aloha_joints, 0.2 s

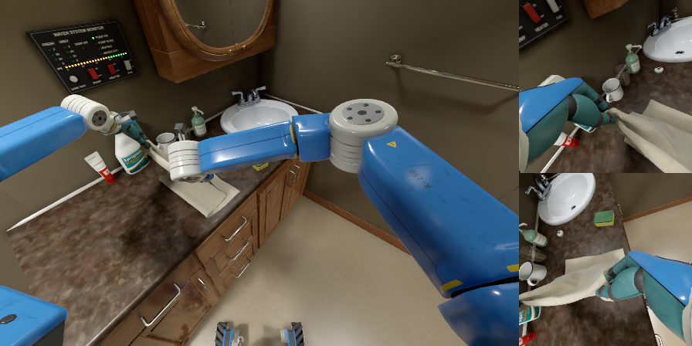R joints 92 14 -86 89 -125 69 12, 554 223 1018, 38 75 -55, 38 -67 -64, 0, tips 15 41 125, 22 51 126, 2 49 125. L joints 56 72 -55 78 71 -51 50, 701 412 1018, 8 -25 -96, -92 -39 2, 0, tips 15 -41 125, 22 -51 126, 5 -50 126. Torso joints 661. Base. Head 0 46. Camera 135 4 1453, 70 0 -72, 0 -100 0
[0.969, 1.262, -0.953, 1.353, 1.248, -0.889, 0.876, 0.00, 0.015, -0.041, 0.125, 0.022, -0.051, 0.126, 0.005, -0.050, 0.126, 1.603, 0.237, -1.503, 1.549, -2.177, 1.206, 0.210, 0.00, 0.015, 0.041, 0.125, 0.022, 0.051, 0.126, 0.002, 0.049, 0.125, 0.661, 0.000, 0.000, 0.000, 0.001, 0.798]

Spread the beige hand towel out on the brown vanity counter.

[0.930, 1.192, -0.980, 1.232, 1.330, -0.880, 0.787, 0.00, 0.019, -0.076, 0.108, 0.018, -0.028, 0.114, 0.005, -0.039, 0.119, 1.518, 0.171, -1.558, 1.481, -2.228, 1.151, 0.242, 0.00, 0.020, 0.076, 0.107, 0.018, 0.027, 0.114, 0.005, 0.039, 0.119, 0.662, 0.000, 0.000, 0.000, 0.001, 0.798]
